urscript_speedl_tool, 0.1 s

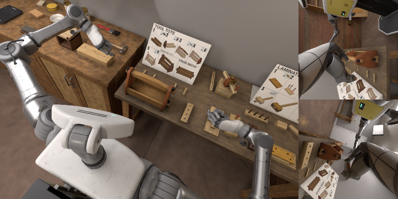R 404 720 414, -20 27 94, -98 -9 -18, 18, tips 15 27 134, 16 74 135, 7 47 80, -11 43 71. L -153 662 744, 62 73 28, -42 0 91, 38, tips 12 -13 134, 16 -88 136, 7 -47 80, -11 -43 71. Base. Camera 1815, 9 84 54, 99 -10 0

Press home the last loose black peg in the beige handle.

halt
